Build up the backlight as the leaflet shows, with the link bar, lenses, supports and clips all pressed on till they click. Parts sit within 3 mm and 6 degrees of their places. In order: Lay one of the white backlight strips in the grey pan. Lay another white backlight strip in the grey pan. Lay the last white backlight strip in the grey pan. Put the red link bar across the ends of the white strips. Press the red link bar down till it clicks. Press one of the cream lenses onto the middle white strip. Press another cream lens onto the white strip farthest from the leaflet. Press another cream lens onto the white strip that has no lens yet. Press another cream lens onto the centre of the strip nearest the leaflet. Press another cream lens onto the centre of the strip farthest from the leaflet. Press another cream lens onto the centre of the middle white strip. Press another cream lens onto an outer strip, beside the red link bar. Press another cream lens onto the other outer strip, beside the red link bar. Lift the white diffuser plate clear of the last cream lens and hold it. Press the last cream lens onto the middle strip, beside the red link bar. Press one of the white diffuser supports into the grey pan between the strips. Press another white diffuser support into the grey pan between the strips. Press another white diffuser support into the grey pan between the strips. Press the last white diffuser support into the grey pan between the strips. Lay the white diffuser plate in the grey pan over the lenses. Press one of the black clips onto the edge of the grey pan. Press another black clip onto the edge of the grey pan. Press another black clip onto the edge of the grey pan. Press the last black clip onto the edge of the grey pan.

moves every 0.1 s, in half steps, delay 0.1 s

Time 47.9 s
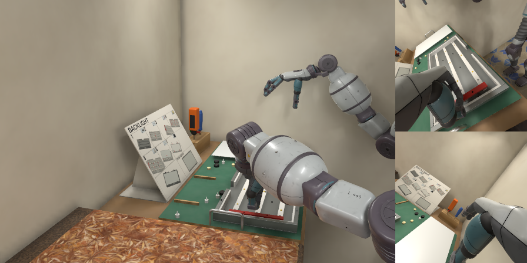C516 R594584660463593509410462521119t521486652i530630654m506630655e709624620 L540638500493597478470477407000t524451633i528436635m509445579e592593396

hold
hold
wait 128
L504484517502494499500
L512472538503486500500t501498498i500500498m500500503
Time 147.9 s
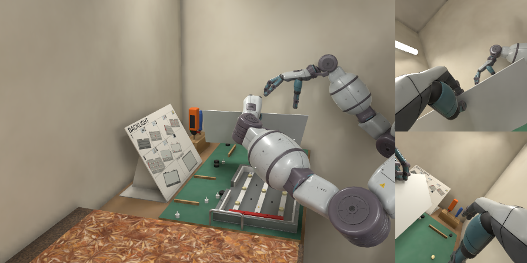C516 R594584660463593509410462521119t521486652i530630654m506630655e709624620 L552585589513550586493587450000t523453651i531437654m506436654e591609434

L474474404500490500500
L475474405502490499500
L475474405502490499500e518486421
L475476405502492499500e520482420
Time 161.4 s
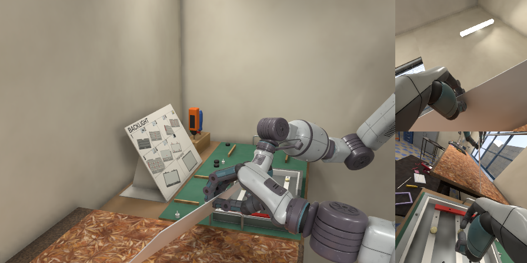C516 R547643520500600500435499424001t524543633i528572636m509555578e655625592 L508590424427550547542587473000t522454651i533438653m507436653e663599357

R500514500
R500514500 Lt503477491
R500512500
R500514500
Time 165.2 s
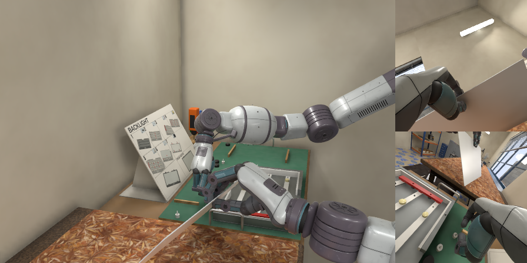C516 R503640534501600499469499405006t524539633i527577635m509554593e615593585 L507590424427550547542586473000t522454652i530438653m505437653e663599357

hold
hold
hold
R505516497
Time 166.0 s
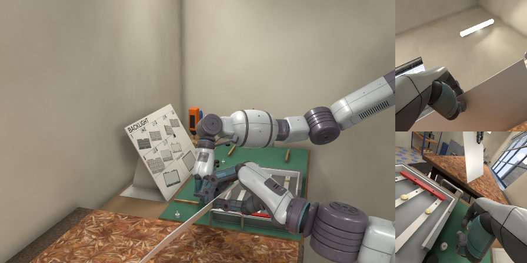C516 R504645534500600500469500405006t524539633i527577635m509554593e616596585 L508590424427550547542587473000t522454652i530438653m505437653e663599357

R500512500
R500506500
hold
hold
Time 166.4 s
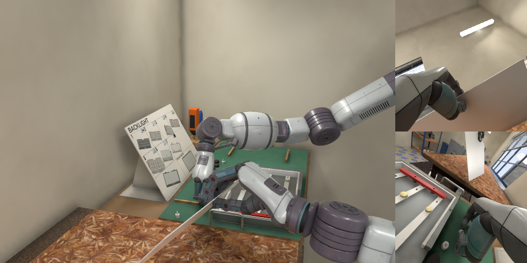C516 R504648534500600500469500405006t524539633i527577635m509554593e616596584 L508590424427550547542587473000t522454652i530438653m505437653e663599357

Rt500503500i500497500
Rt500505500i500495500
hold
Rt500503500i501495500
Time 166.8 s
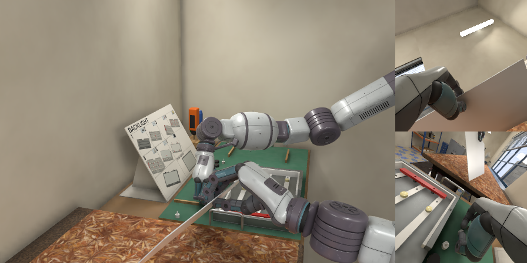C516 R504648534500600500469500405001t524542633i527574635m509554593e617596584 L508590424427550547542587473000t522454652i530438653m505437653e663599357

Rt500502500i501495500
Rt500499500i500498500
Rt500500499i500499499
Rt500503498i500498498m500500497
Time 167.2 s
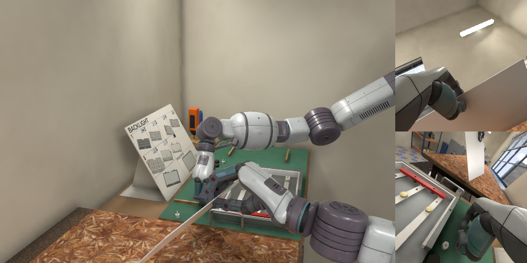C516 R504648533500600500469500405000t524543633i527571636m509554593e617596584 L508590424427550547542587473000t522454652i530438653m505437653e663599357

Rt501505498i501496498m500499496
Ri501496498
R500496500t501506498i501495498m500500496
R500492500m500500496
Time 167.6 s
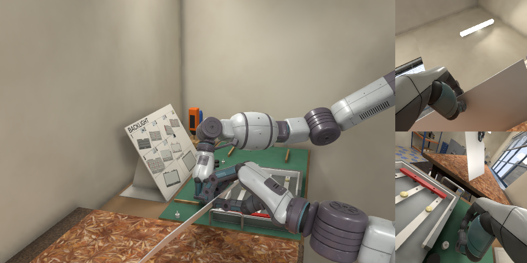C516 R504648534500600500469500405000t524543633i527571635m509553589e617596584 L508590424427550547542587473000t522454652i530438653m505437653e663599357

R500476500m500500496
R503456500500502500500i501494497m500500496
R524446503500506500500
R559452505500512500500m500500496
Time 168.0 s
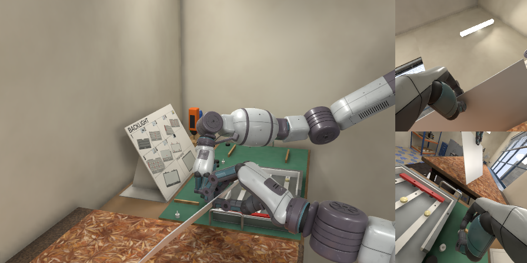C516 R505641534500600500468500405000t524543633i527571636m509554584e616595586 L508590424427550547542587473000t522454652i530438653m505437653e663599357

R592470506499518498500
R608484507499520498500m500501497
R613498508499520498500
R612510506499520498500
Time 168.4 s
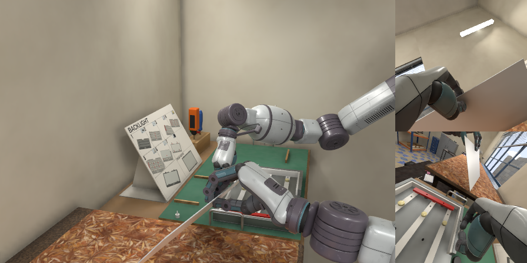C516 R524635535499600500456500410000t524543633i527571636m509555580e631606597 L508589424427550547542587473000t522454652i530438653m505437653e663600357

R595520506499516498500
R569528505499512498500
R540526504499508498500
R516516501
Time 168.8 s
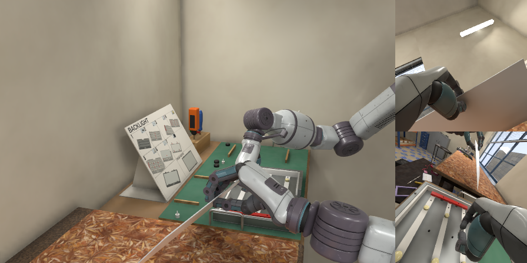C516 R542639536499600500446499416000t524543633i527571636m509555579e649616605 L508589424427550547542587473000t522454652i530438653m505437653e663600357

hold
hold
hold
R503512500
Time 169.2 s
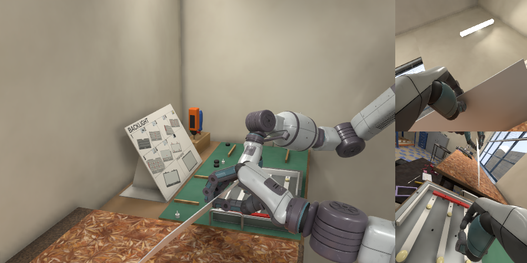C516 R543640536500600500445499416000t524543633i527571636m509555579e652617606 L508590424427550547542587473000t522454652i530438653m505437653e663599357

R503522500
R503524500
R500516500
R500512500
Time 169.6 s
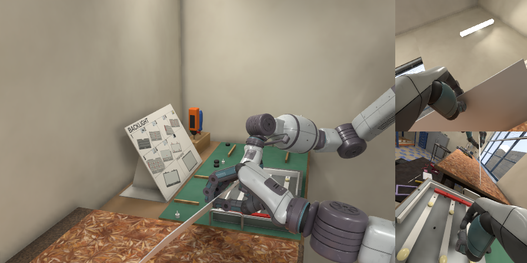C516 R543644536500600500445499416000t524543633i527571636m509555579e653618605 L508590424427550547542587473000t522454652i530438653m505437653e663599357

R500508500
R500508500
R500510500
R502512499
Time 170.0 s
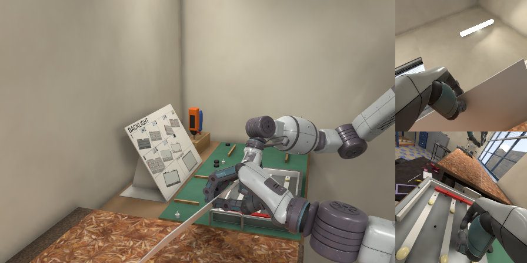C516 R543646536500600500445500416000t524543633i527571636m509555579e653618605 L508589424427550547542587473000t522454652i530438653m505437653e663599357

R502514499
hold
hold
R502506499 Lt503476491
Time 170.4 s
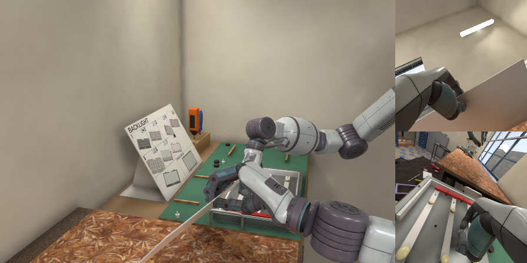C516 R543647536499600499445499416000t524543633i527571635m509555579e654618605 L508590424427550547542587473000t522454652i530438653m505437653e663599357

R502500499
R500498500
hold
hold
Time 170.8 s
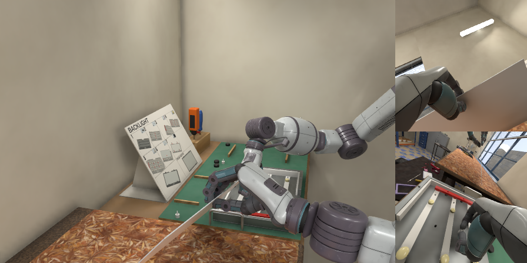C516 R543647536500600500445500416000t524543633i527571635m509555579e654618605 L508590424427550547542587473000t521454652i530438653m505437653e663599357

hold
R503494500
R503488500
R500484500
R500486500
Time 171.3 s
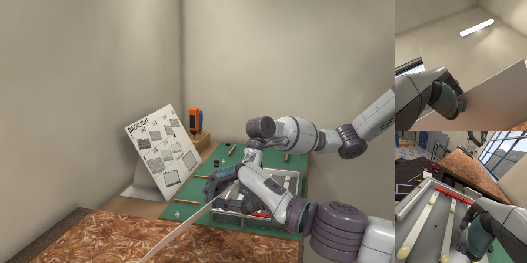C516 R543646536500600500445499416000t524544633i527571636m509555579e654618605 L508590424427550547542587473000t521454652i530438653m505437653e663599357

hold
R501498502
hold
hold
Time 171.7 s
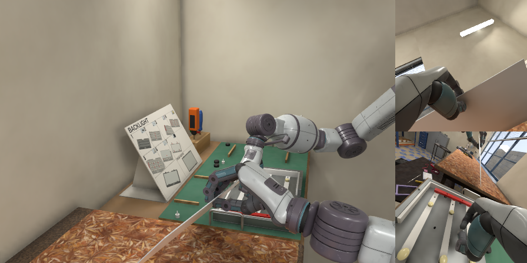C516 R543644536500600500445499416000t524544633i527571636m509555579e653618606 L508590424427550547542587473000t521454652i530438653m505437653e663599357

R500498500
R500496503
R501498522
R500502542
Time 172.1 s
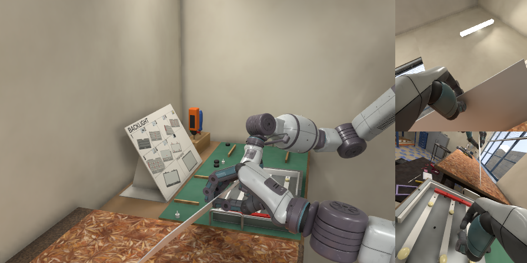C516 R543644537500600500445499416000t524544633i527571636m509555579e653618606 L508589424427550547542587473000t521454652i530438653m505437653e663599357

R500512534
R500518514
R500516500
R499508498
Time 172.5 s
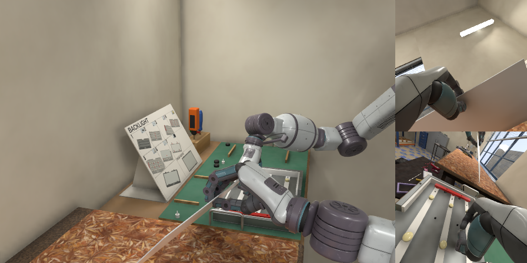C516 R543646543500600499445499416000t524544633i527571636m509555579e655617609 L508589425427550547542587473000t521454652i530438653m505437653e663599357

R500506497
hold
hold
hold
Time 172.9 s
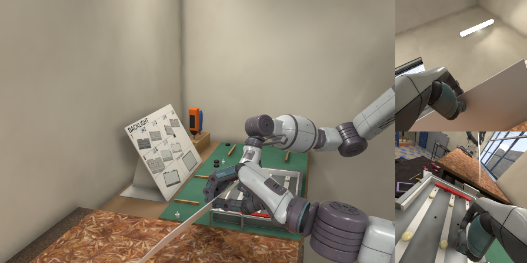C516 R543647543500600500445499416000t524543633i527571635m509555579e655617608 L508590424427550547542587473000t521454652i530438653m505437653e663599357

Rt501505498i500496498m500501499
Rt500502499i500499499m500501500
Rt500499500i500501500m500499500
Rm500499501
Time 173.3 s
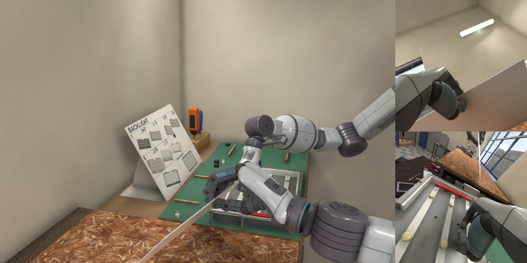C516 R543647542500600500445499416000t524543633i527571635m509556579e655617608 L508590424427550547542587473000t521454652i530438653m505437653e663599357

Rt500498500i500501500
Rt500498500i500502500
Rt500496500i500504500
Ri499505500m500499505
Rt500498500m500500507
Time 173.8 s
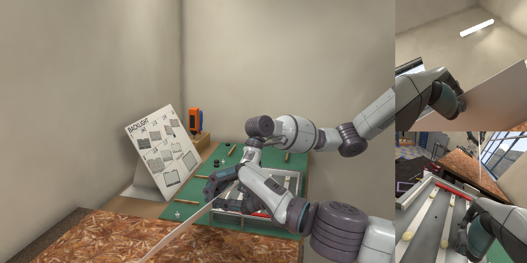C516 R543647542500600500445499416003t524541633i527573635m509555580e655617608 L508590424427550547542587473000t521454652i530438653m505437653e663599357

Rm500499509
Rm500500508
hold
Rm500501503
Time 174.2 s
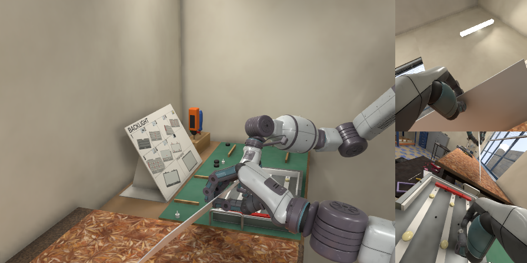C516 R543647542500600500445499416006t524539633i526577635m509553589e655617608 L508589424427550547542587473000t521454652i530438653m505437653e663599357

hold
hold
Rt500504500i500497500m500500501
Rt501505500i501495500
hold
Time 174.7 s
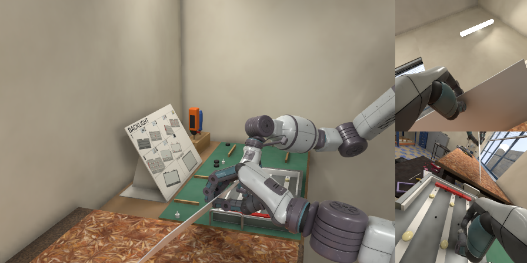C516 R543647542500600500445499416004t524541633i526576635m509554593e655617608 L508590424427550547542587473000t521454652i530438653m505437653e663599357

Rt500503500i500495500
Rt500503500i500495500
Rt500498500i500499500
Rt500500499i500499499m500500499
Rt500502498i500498498m500500497
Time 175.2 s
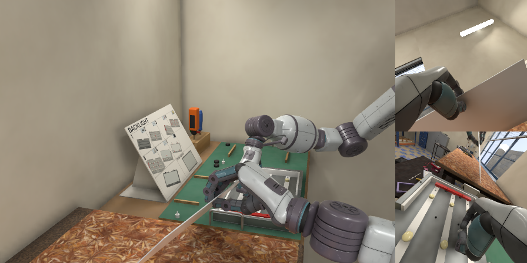C516 R543647542500600500445499416000t524543634i527571636m509554593e655617608 L508589424427550547542587473000t521454652i530438653m505437653e663599357

R500496500m500499496
R500490500t500503499i500496499m500500496
R499482496t501504499i501496499m500500496
R500474483i501496498m500500496
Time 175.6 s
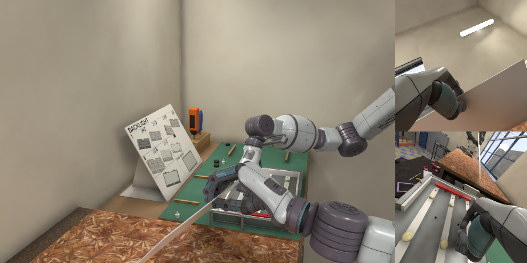C516 R543646542500600500445499416000t524543633i527571635m509554589e655617608 L508590424427550547542587473000t521454652i530438653m505437653e663599357

R499472474t501506498i501495498m500500496
R499478471i501494497m500500496
R499488478m500500496
hold
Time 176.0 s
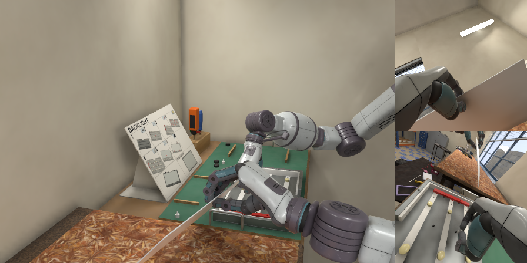C516 R543641538500600500445499416000t524543634i527570636m509554584e652617607 L508590424427550547542587473000t521454652i530438653m505437653e663599357

Rm500501497
hold
hold
R500512500m500501499
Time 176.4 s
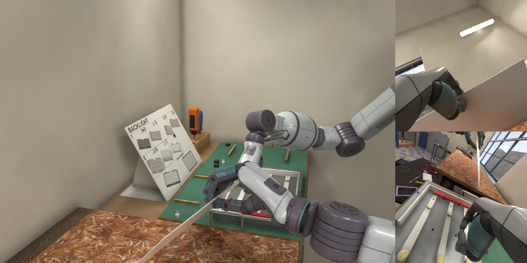C516 R543640537500600500445500416000t524543634i527570636m509555580e652617606 L508590424427550547542587473000t521454652i530438653m505437653e663599357

R500522500
R500524500
R498516501
R500512500
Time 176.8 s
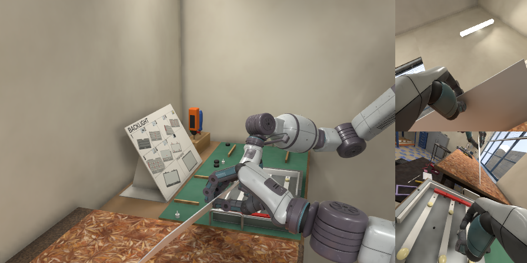C516 R543644537500600500445500416000t524543634i527570636m509556579e653617606 L508590424427550547542587473000t521454652i530438653m505437653e663599357

R500510500
R500508500
R500508500
R501512502
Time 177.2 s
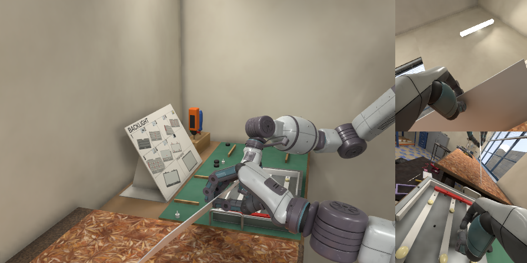C516 R543646537500600500445499416000t524543634i527570636m509556579e653618606 L508589424427550547542587473000t521454652i530438653m505437653e663599357

R501514502
R501514502
hold
R501506502
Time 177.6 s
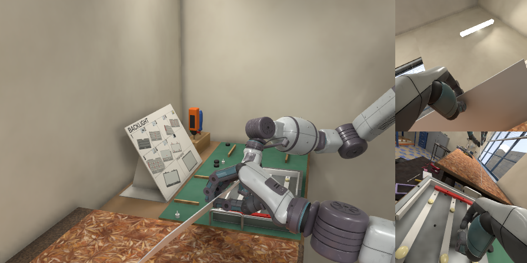C516 R543647537499600499445499416000t524543633i527570635m509556579e653618605 L508589424427550547542587473000t521454652i530438653m505437653e664599357

R501500502
hold
R501500502
hold
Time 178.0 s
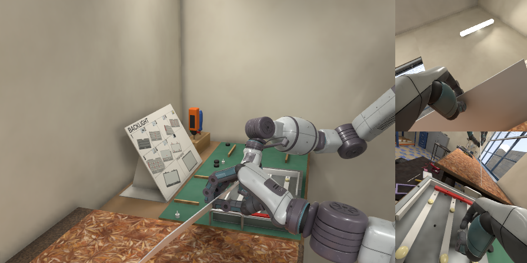C516 R543647537500600499445499416000t524543633i527570635m509556579e653618605 L508590424427550547542587473000t521454652i530438653m505437653e663599357

hold
Rt501505498i501496498
Rt500502499i500498499
Rt500499500i500501500
hold
Rt500498500i500501500
Rt500498500i500502500
Rt500496500i499504500
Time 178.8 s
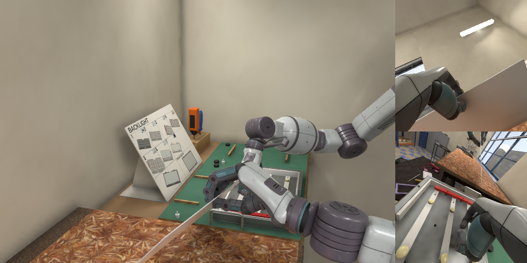C516 R543647537500600500445499416001t524543633i527572635m509556579e653618606 L508589424427550547542587473000t521454652i530438653m505437653e663599357

Ri499505500
Rt500498500m500499506
Rm500498509
R502496499m500498509
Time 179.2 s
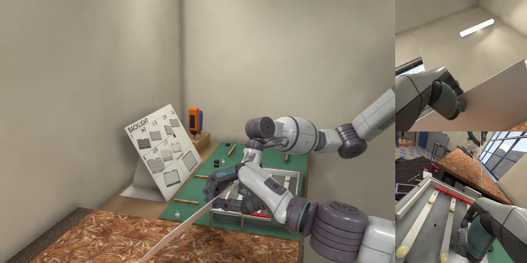C516 R543647537500600500445499416006t524539633i526577635m509555580e653618606 L508589424427550547542587473000t521454652i530438653m505437653e663599357

R502476499m500500507
R496456498m500501505
R470444489500502500500
R442448477502504499500
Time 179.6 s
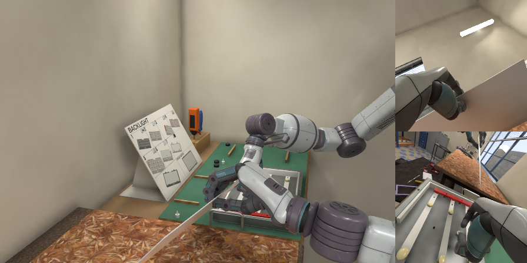C516 R542642537499600500445499416006t524539633i526577635m509554591e652617606 L508589424427550547542587473000t521454652i530438653m505437653e663599357

R420464466502506499500
R407484458500506500500
R404496458500506500500
R402496459501506502500
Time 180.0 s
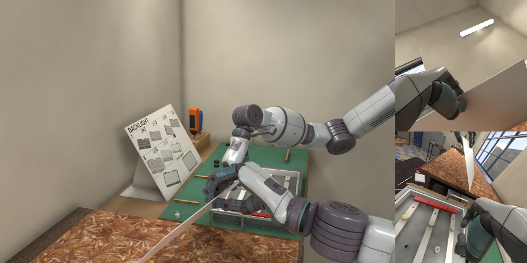C516 R527634530501600500442500418006t524539633i526577635m509555592e637611598 L508590424427550547542587473000t521454652i530438653m505437653e663599357

R402498459500506503500
R402500459500506503500
R402500459500506503500
R401500457501506504500
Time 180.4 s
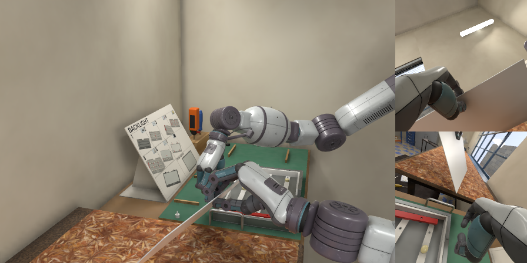C516 R506634521501600499439500421006t524539633i526577635m509555592e621601584 L508590424427550547542587473000t521454652i530438653m505437653e663599357

R404508458502506503500e430420442
R408516460502506503500e430404449
R427524473e446420455
R454536483500504503500e468452461
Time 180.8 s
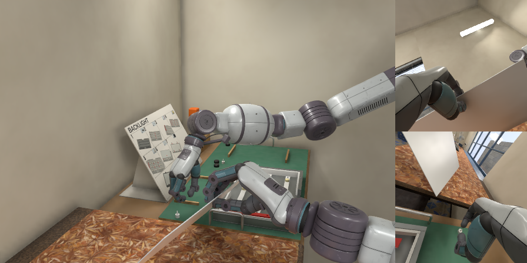C516 R485635512501600500436501423006t524539633i526577635m509555592e605584570 L508589424427550547542587473000t521454652i530438653m505437653e663599357

R479528495e487482482
hold
hold
hold
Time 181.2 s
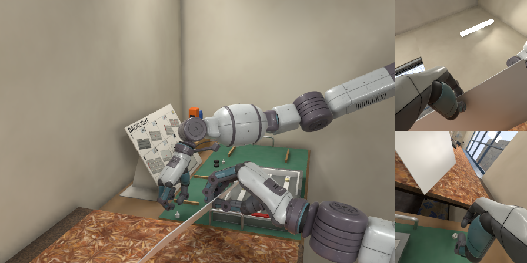C516 R479640510501600500435501424006t524539633i526577635m509555592e600577564 L508589424427550547542587473000t521454652i530438653m505437653e663599357

hold
hold
R502518499e501500502
R505534497e501500502
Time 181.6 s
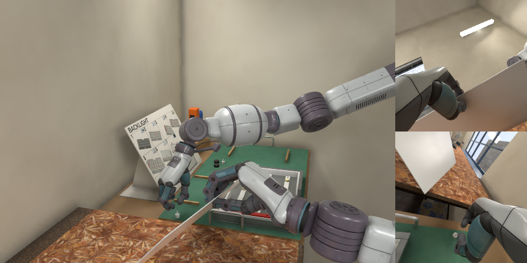C516 R479640510500600500435500424006t524539633i526577635m509555592e601577565 L508590424427550547542587473000t521454652i530438653m505437653e663599357

R504536499e500502500
R500526500e500498500
R500516500e500496500
R502510499e500496500
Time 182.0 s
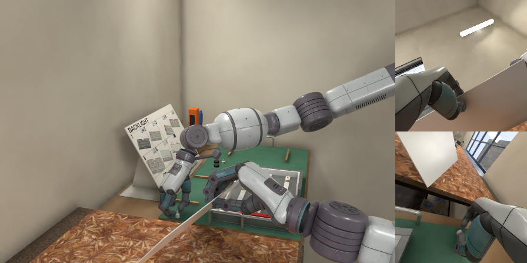C516 R480647509500600500435500424006t524539633i526577635m509555592e600577565 L508590424427550547542587473000t521454652i530438653m505437653e663599357

Re501496502
hold
hold
hold
